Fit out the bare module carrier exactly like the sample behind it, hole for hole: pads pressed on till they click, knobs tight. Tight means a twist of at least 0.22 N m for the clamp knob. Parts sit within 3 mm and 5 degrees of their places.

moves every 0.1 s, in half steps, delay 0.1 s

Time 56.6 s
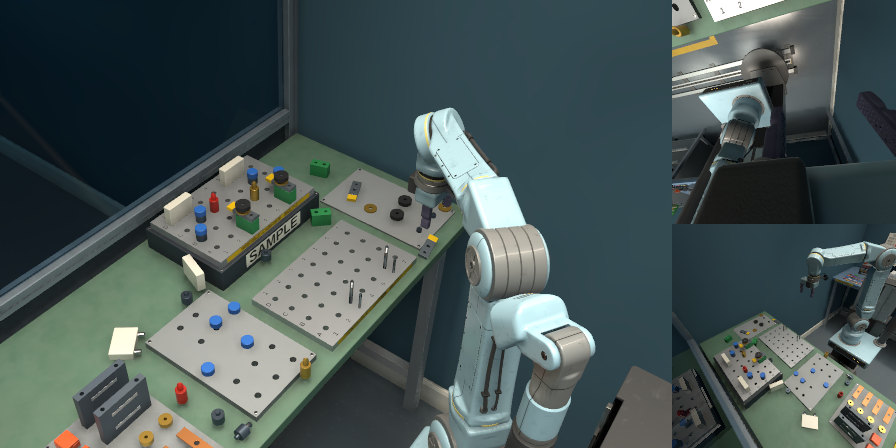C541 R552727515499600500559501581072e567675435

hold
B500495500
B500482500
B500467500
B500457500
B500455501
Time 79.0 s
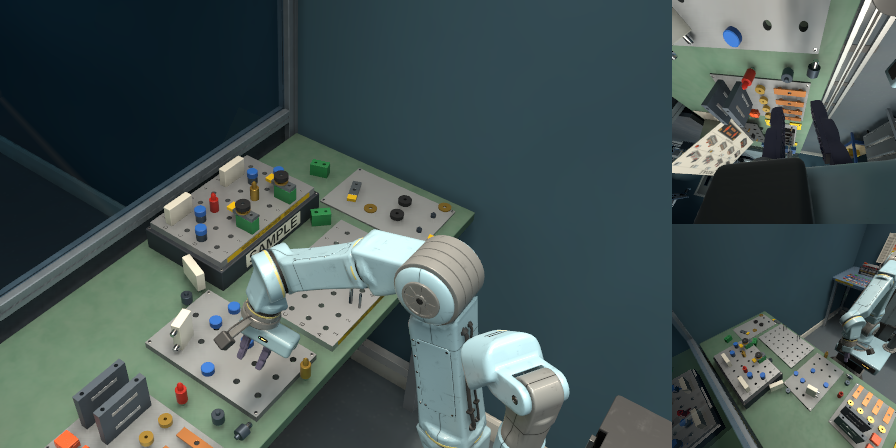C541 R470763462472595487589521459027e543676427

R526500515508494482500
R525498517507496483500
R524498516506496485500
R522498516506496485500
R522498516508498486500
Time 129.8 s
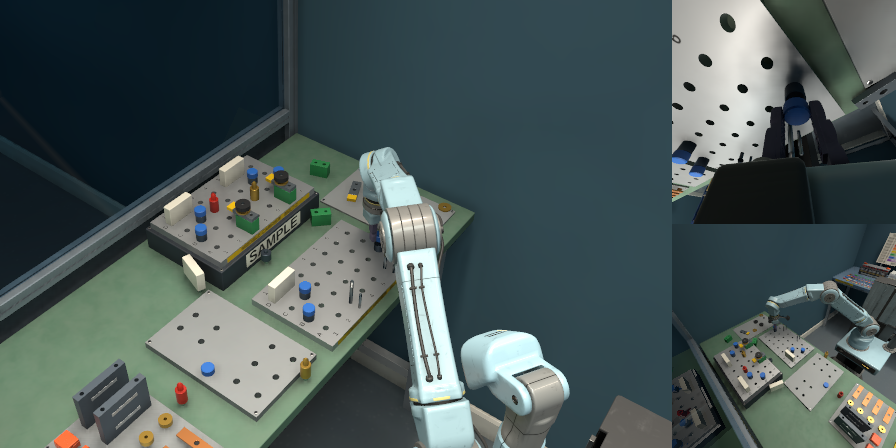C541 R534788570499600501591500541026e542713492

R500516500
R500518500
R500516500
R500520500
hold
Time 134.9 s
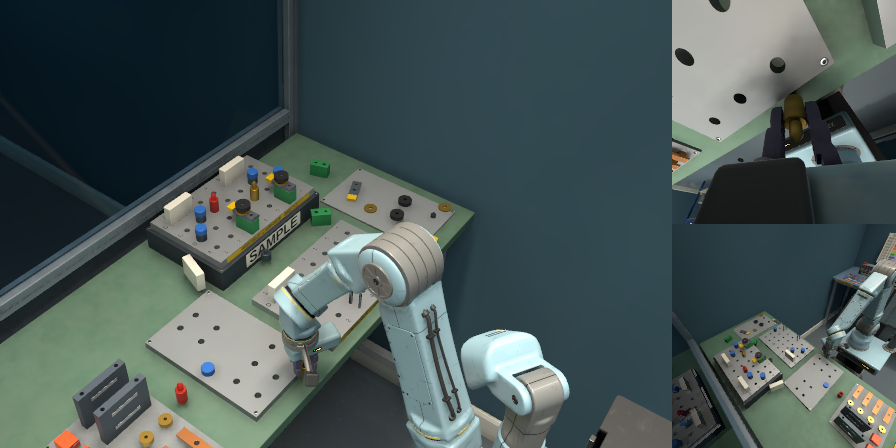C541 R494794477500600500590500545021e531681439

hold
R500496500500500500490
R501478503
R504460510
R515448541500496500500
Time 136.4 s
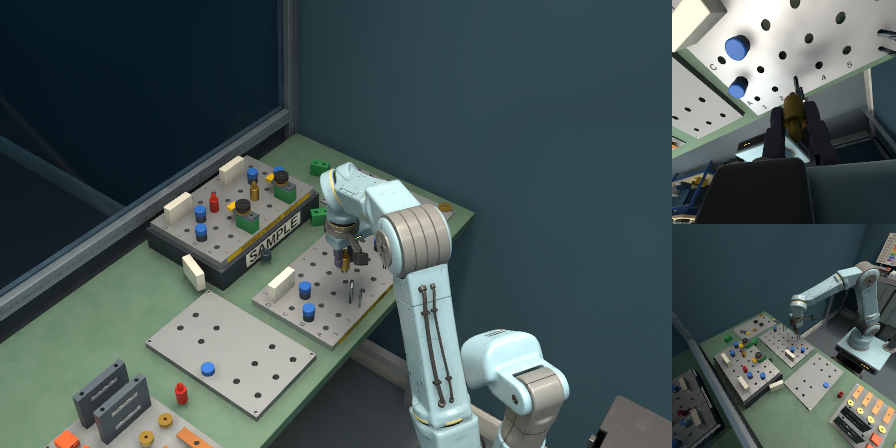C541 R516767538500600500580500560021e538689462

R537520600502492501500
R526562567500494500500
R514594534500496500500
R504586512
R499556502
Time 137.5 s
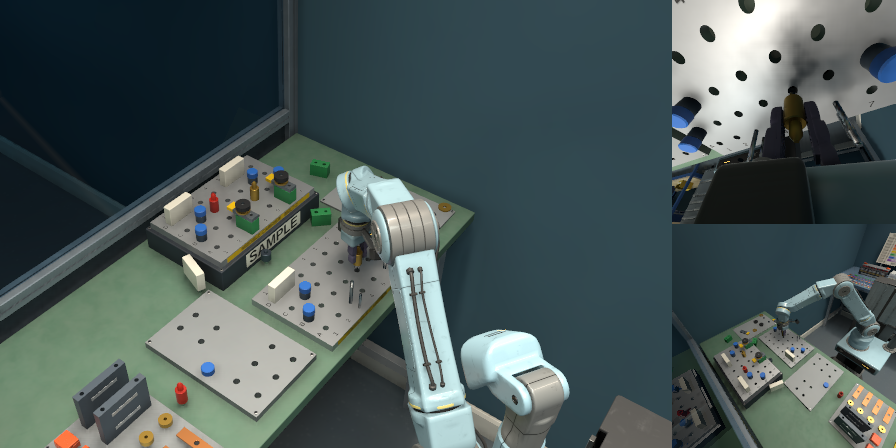C541 R521787551500600500577500564021e538701479

R500512500
R502512501
R500514500
R500516500
R500516500
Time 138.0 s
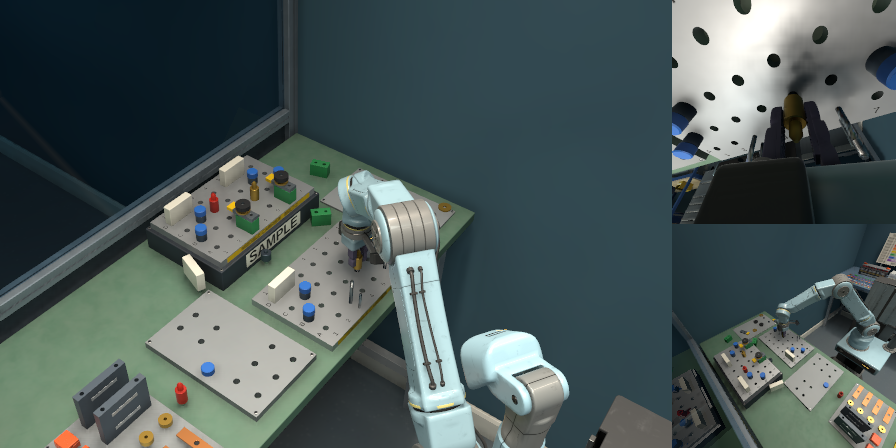C541 R521790551498600500577501564021e538702481

R500514500
R501508498
hold
hold
hold
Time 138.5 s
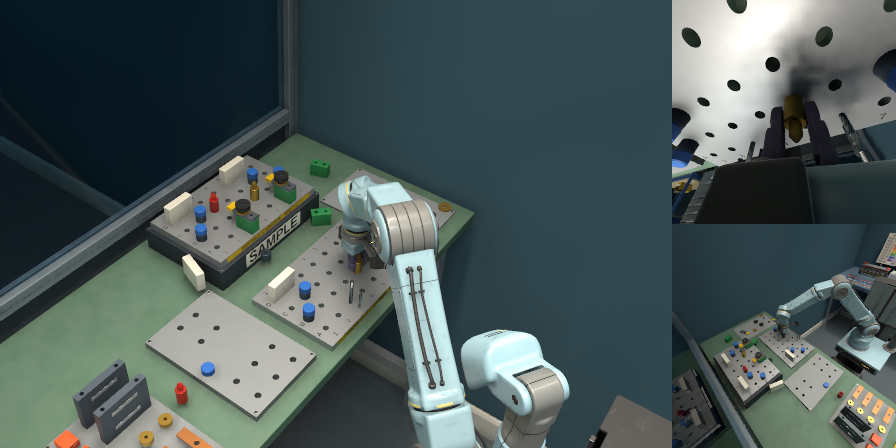C541 R521793551499600500577501564021e538703481

R498502499499500502510
R498502499499500502508
R500502500500500500500
hold
R500488500
R498468499
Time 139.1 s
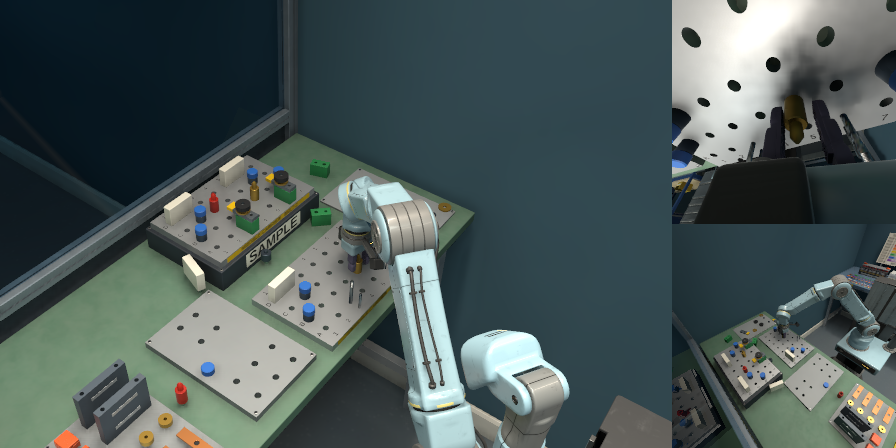C541 R521793551498600500577501564029e538703481

R498438499
R498406499
R492386503498512499500
R482388506497532497500
R468418508493556495500
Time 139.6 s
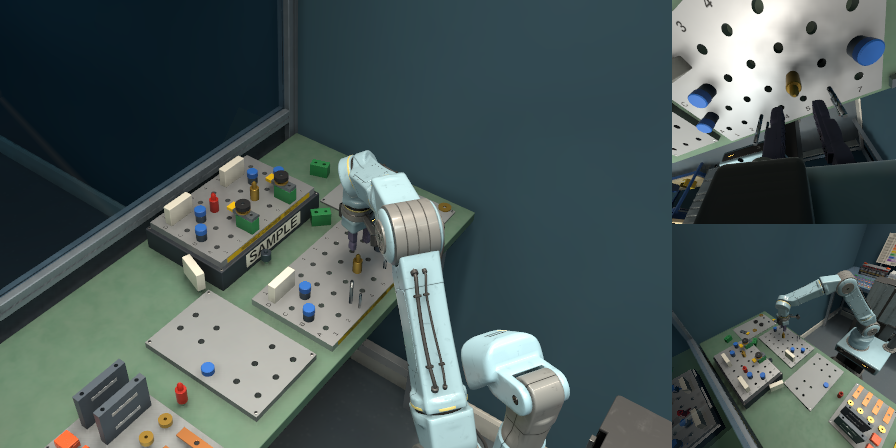C541 R520770551498600500581501558029e538697474

R457462510491580496500
R448502515490594498500
R444522514489598500500
R443532511488598502500
R443536513488598504500
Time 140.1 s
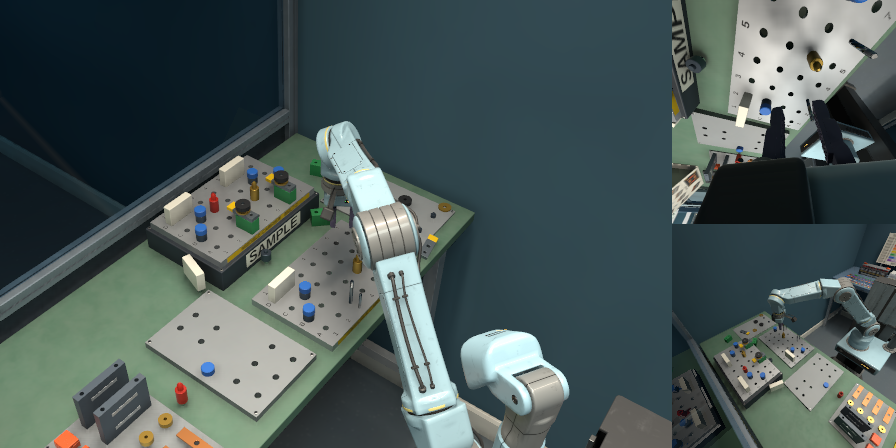C541 R507765554497600492598502481029e526706480

R444538516490598504503
R444538516492598508500
R444536516494598510500
R444536516495596511500
R443536517497598512500
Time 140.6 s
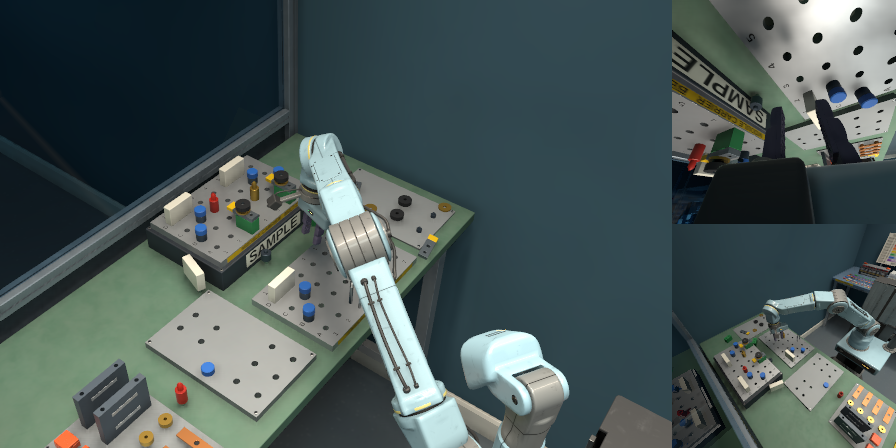C541 R491775558481598492542501409032e516715483

R444536520501598513500
R446534521503600514500
R447534519505596513500
R456530516507584509500
R469522513506560507500
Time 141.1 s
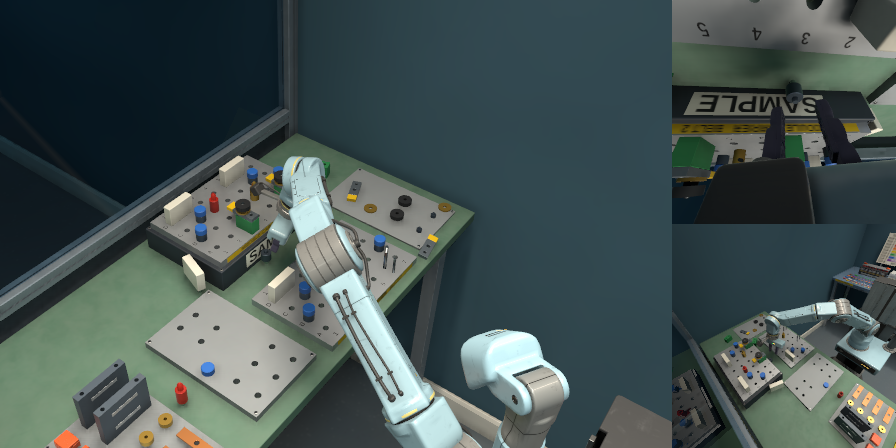C541 R474785563473595517447500415032e502720476

R485510509505534504500
hold
hold
R500500500
hold
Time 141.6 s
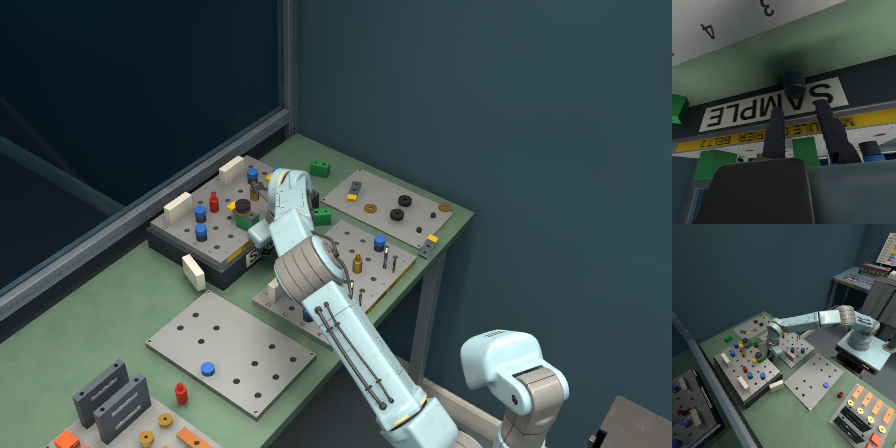C541 R472787564474594523435500424032e499721475

R498508499
R498522499
R498534499
R500538500
R501530498
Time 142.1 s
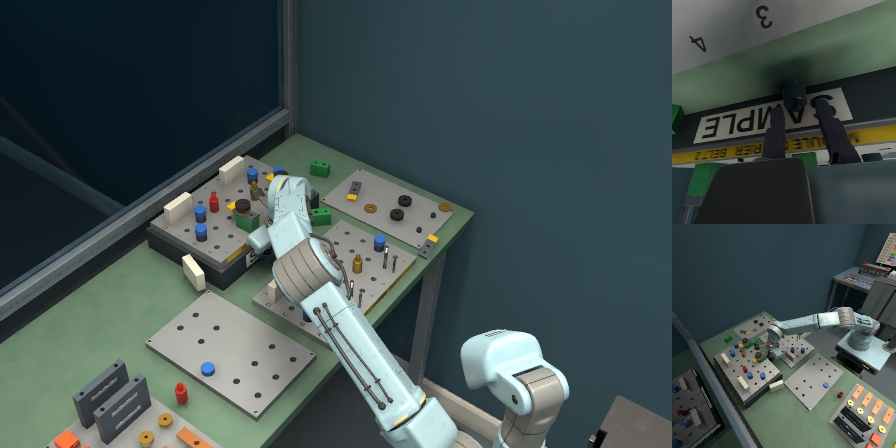C541 R472794564474594523435501424032e497723475

R501516498
R498504499499500502485
hold
hold
hold
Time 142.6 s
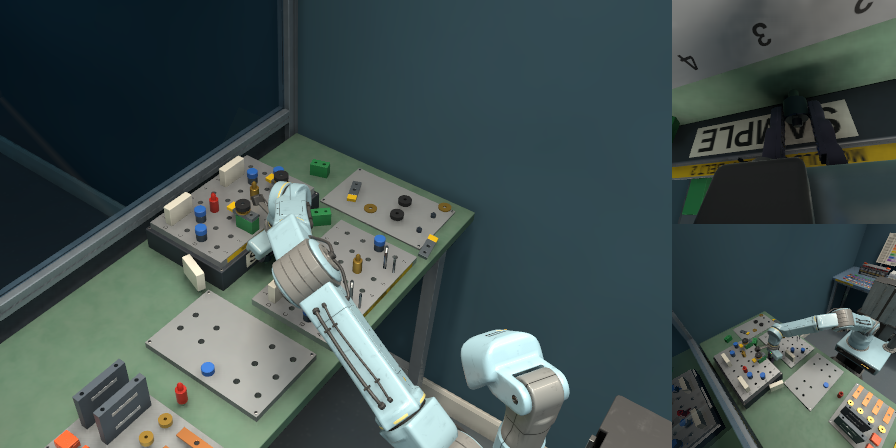C541 R472795564473594522435500424024e497724476

hold
hold
R504490502501498498490
R510472502500492500500
R531466504500474500500
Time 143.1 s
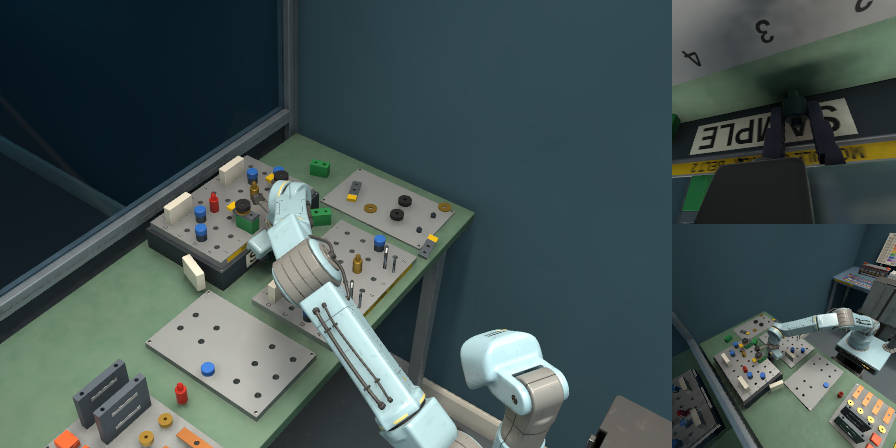C541 R473792564473594522437500422024e499723476

R562476508498446499500
R582484510498428499500
R594486513497420501500
R594486513497416501500
R598490515498414499500
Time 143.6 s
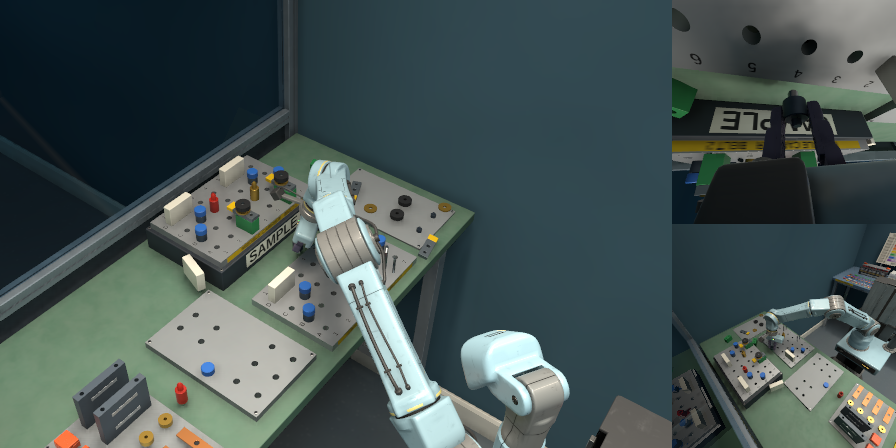C541 R494787568466594501498501400024e520719488

R599490513498416499500
R597490512498418499500
R584498511497430501500
R555514508497454501500
R527522503498476499500
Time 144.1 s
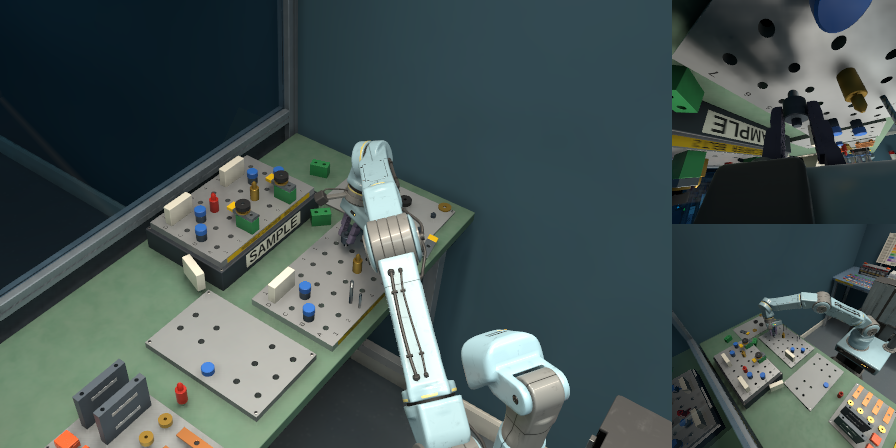C541 R517787571472594479560500420024e537728501

hold
R502504501
hold
hold
R502504501502500501500
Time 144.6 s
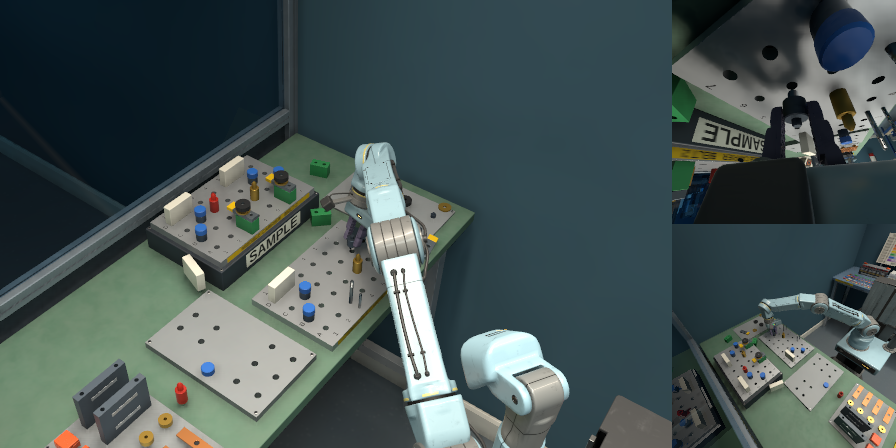C541 R518789571473594478563500422024e538730502

R502512501
R500516500
R500518500
R500520500
R500518500
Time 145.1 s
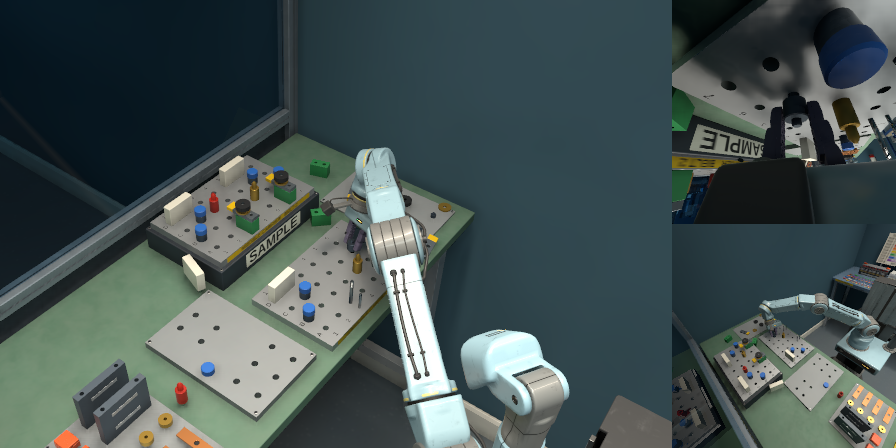C541 R518793571473594479563501422024e538730502

R500512500
hold
hold
R500500500
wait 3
R500500500500500500510
R500500500500500500508
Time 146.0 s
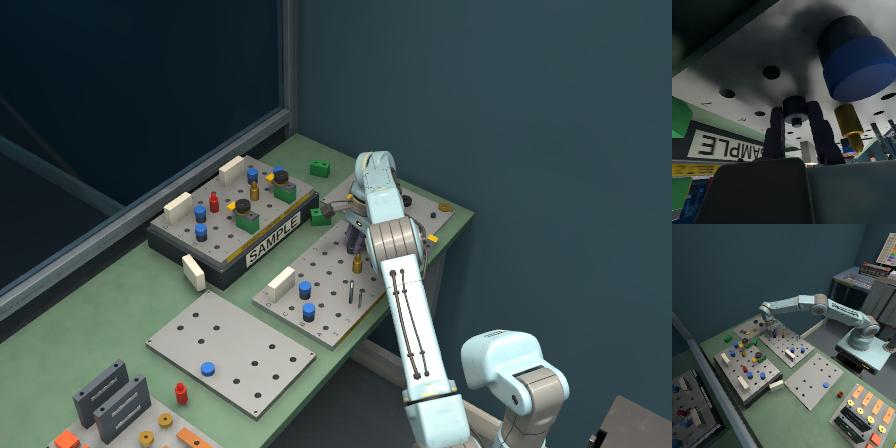C541 R518794571473594479563501422024e537731502

hold
hold
R500492500
R499474502
R498446499
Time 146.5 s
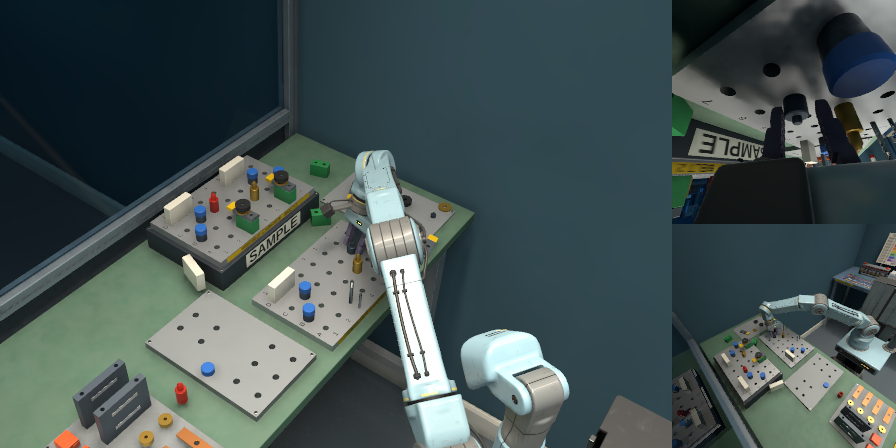C541 R518790571473594479563501422032e538730502

R494410493
R481394477503500499500
R458422450504500495500
R437458426505498493500
R428490414505498493500
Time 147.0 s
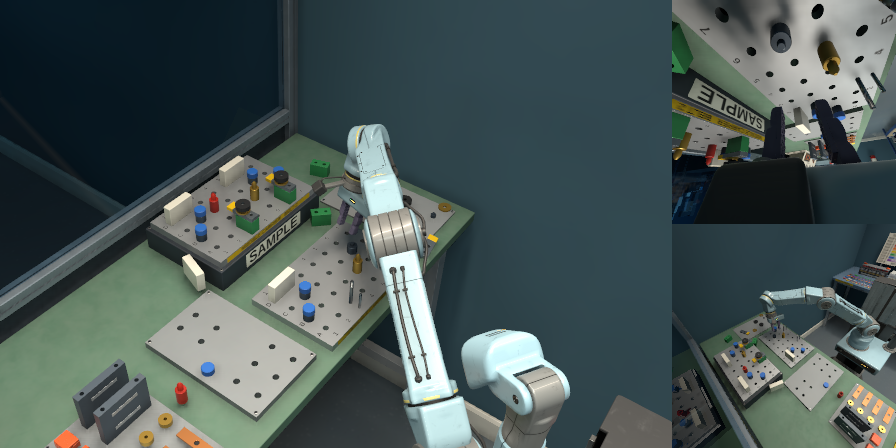C541 R509771561476595482564501423032e532714490

R427512409506500492500
R423522405506500492500
R423522405506498492500
R421526404506498490500
R421524404506500490503
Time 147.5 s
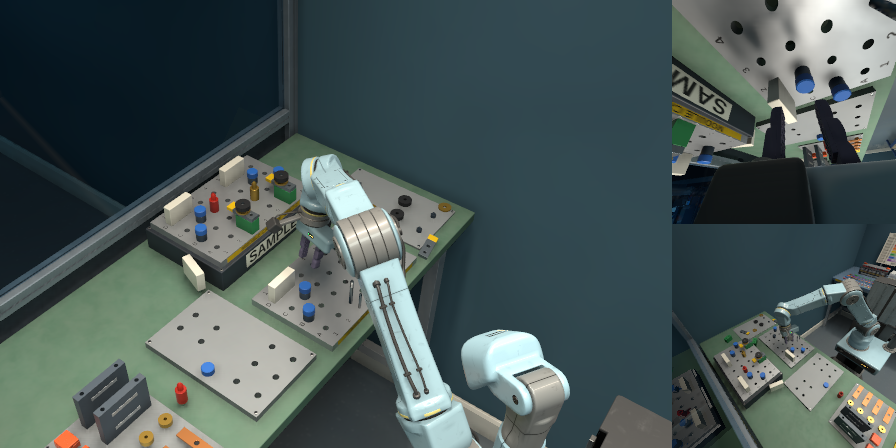C541 R486777532484598488564501423032e519700468

R421524402506500492503
R423524405508498492500
R422524407508498492500
R421524404506500492500
R421524404506500492500
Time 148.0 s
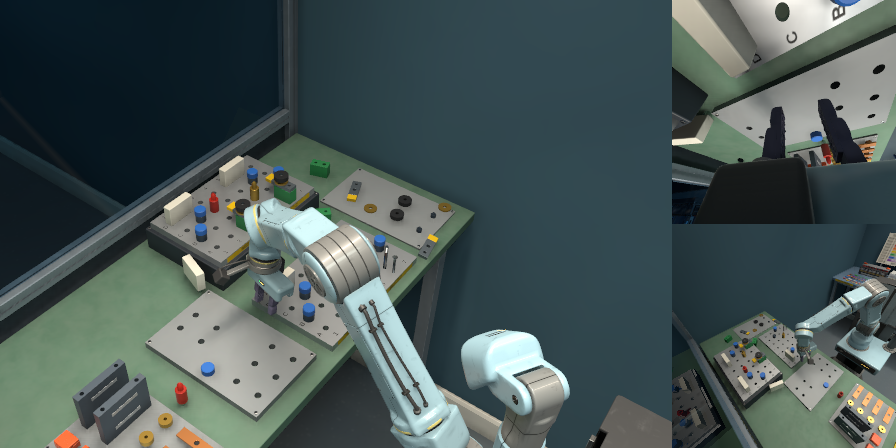C541 R467784508491599493564500423035e508695450

R421524404508498490500
R423522405508498490500
R427522411506500492500
R445518434504500495500
R464512457503500497500
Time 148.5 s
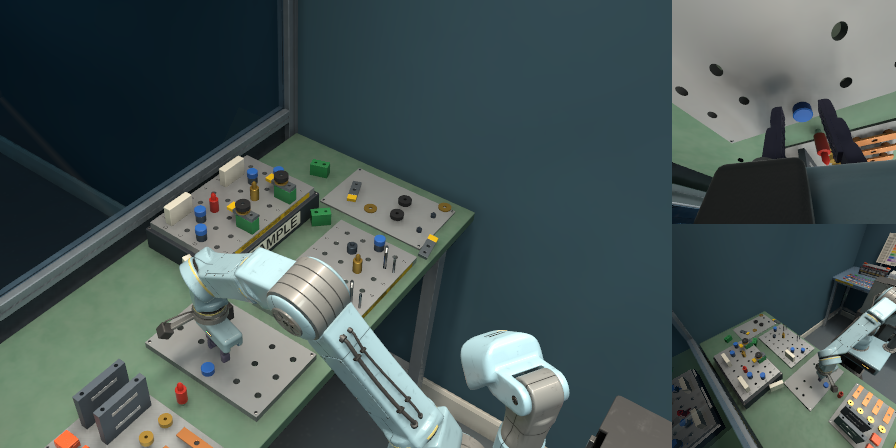C541 R448790484499600500565500424035e497697434

R482504480
hold
hold
R500500500
R500502500
R500510500
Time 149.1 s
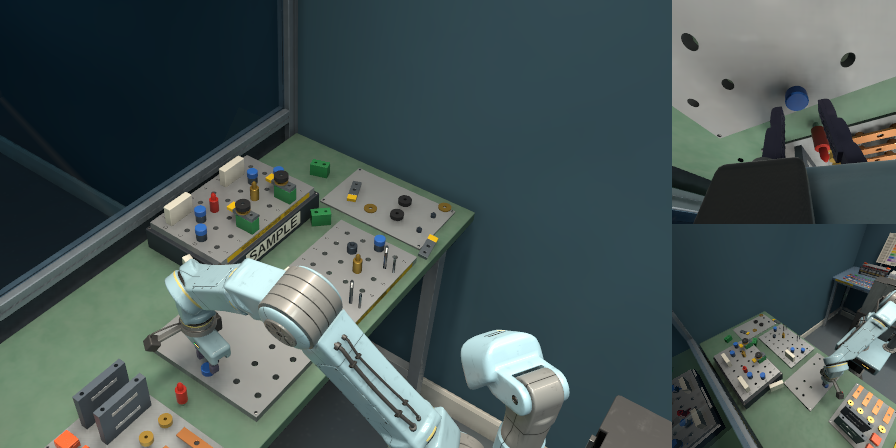C541 R445790481500600500565500424035e496698432

R501520498498498499500
R501526498
R500524500
R500514500
R503506499500500500484
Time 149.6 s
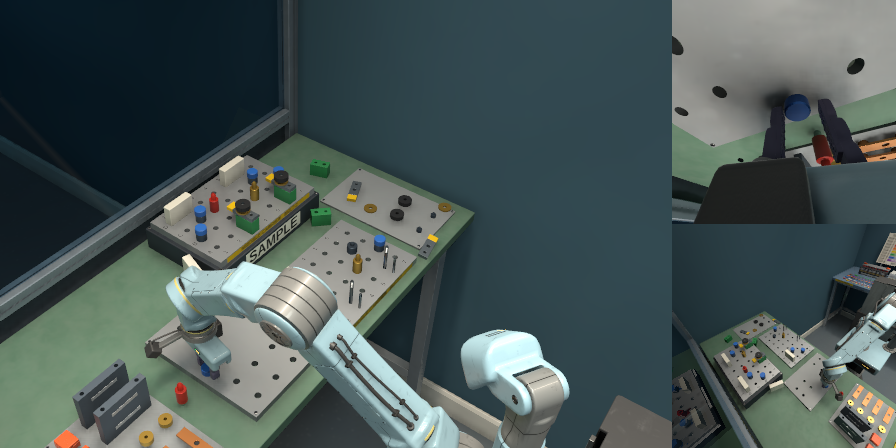C541 R445796481500600500565500424035e494700434

hold
R500500500
hold
hold
hold
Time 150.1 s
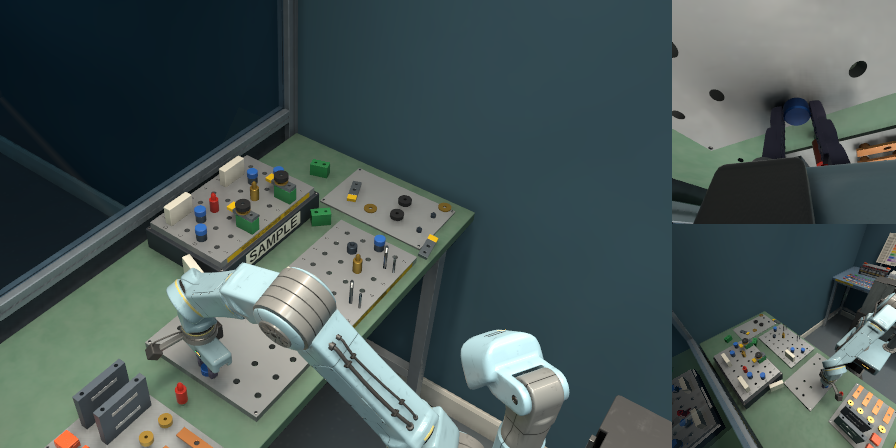C541 R446796481500600500565500424026e494700434

R500496500500500500490
R501476503
R509452510500498500500
R530436536500488500500
R551436565500478500500
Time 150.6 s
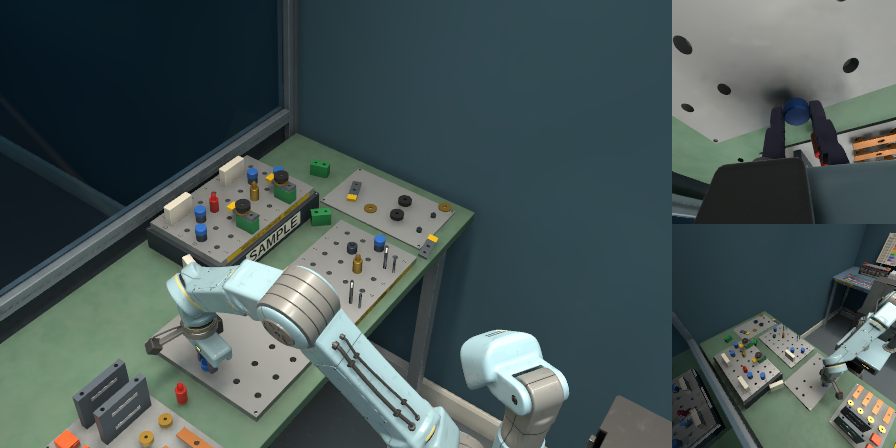C541 R449787484500600500569500427026e499696434

R569460585500472500500
R580484594500468500500
R584496600498466499500
R583498602498466499500
R582498599500466500500
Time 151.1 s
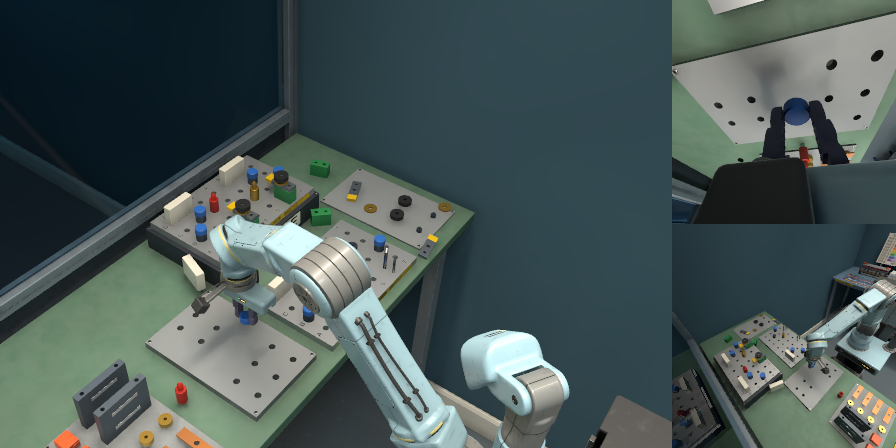C541 R467781508500600499585500448026e509694449

R584498600500466500500
R586496601500466500500
R582496599500466500500
R582496599500466500500
R580496598500466500500
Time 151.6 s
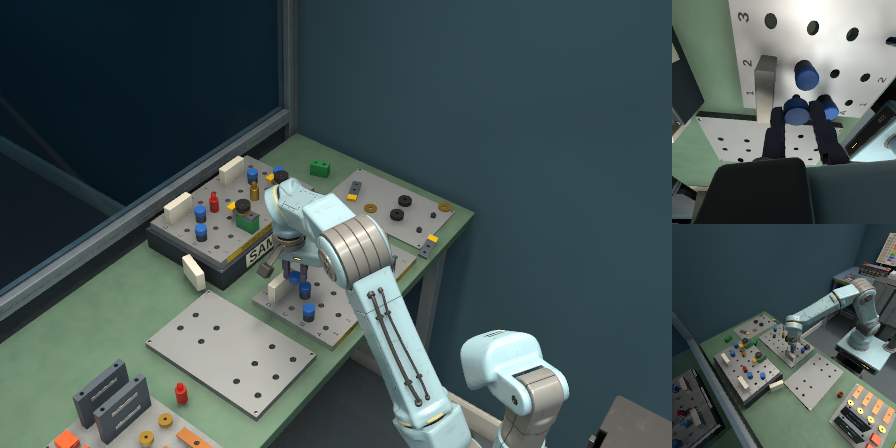C541 R492780538500600499598500482026e519700468

R582496599502466501500
R582500599502468501500
R581506597500468500500
R573516589500470500500
R548532557500480500500
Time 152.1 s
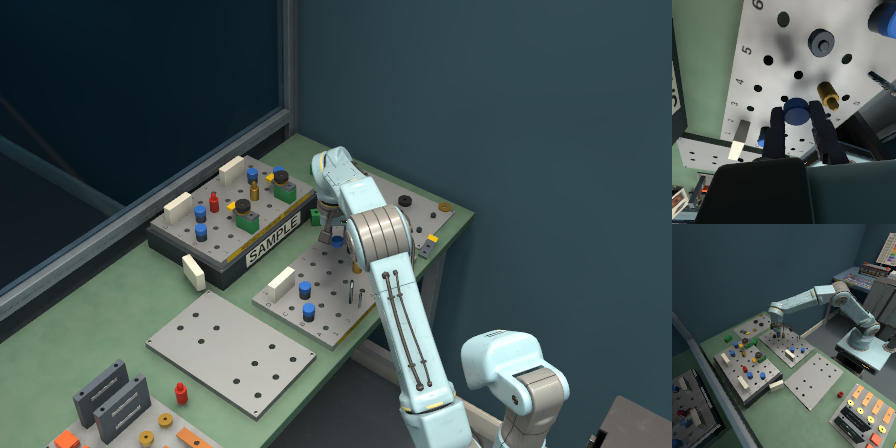C541 R514781565500600499599500513026e531712488

R519540523
R502524505503498499500
hold
hold
R498500499
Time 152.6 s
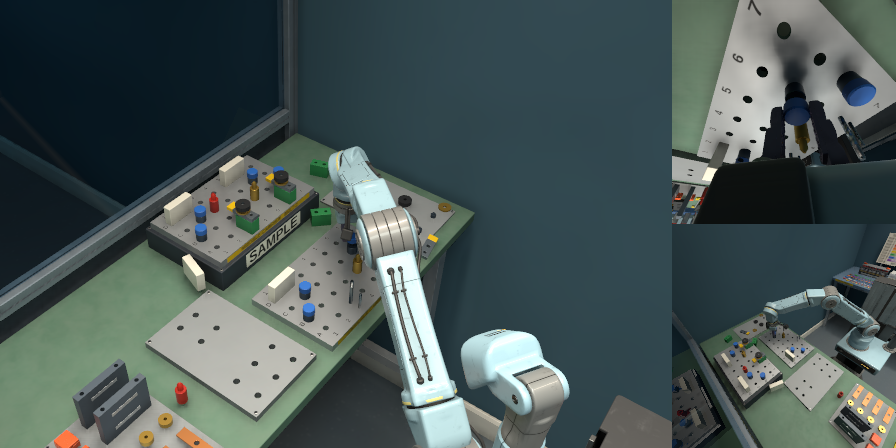C541 R517786568500600500599500517026e532716491

R500502500
R500506500501500503500
R502510501503500503500
R502512501
R500514500
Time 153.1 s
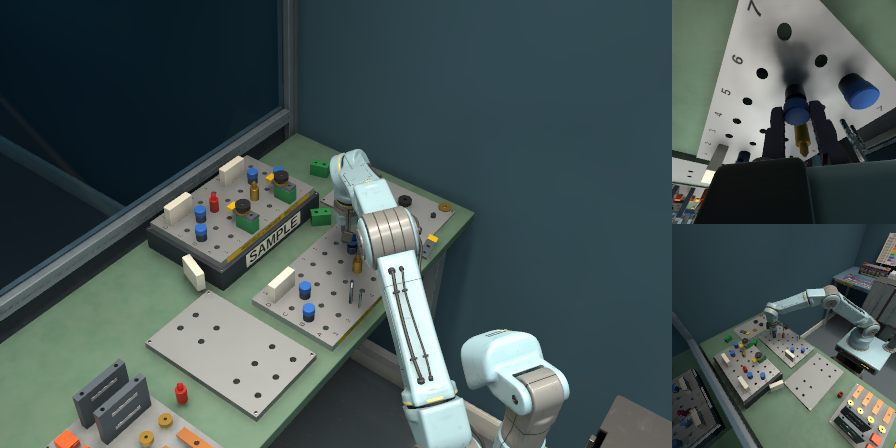C541 R517788569499600502599501516026e532715491

R498516499
R500516500
R498516499
R498522499
hold
